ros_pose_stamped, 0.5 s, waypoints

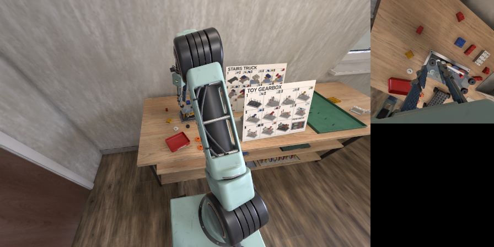R 618 56 130, 0 0 -100, 75 -66 0, 33. Base. Head -8 48. Camera -2 124 604, 66 -9 -74, -14 -99 0
pose: {position: {x: 0.6175, y: 0.0564, z: 0.1298}, orientation: {x: -0.911, y: -0.413, z: -0.001, w: 0.002}}
gripper: {position: 0.0333}
base: {forward: 0.0000, left: 0.0000, turn_left: 0.000}
head: {pan: -0.138, tilt: 0.836}

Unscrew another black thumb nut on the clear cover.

pose: {position: {x: 0.6207, y: 0.0571, z: 0.1265}, orientation: {x: -0.979, y: -0.203, z: -0.002, w: 0.002}}
head: {pan: -0.136, tilt: 0.834}
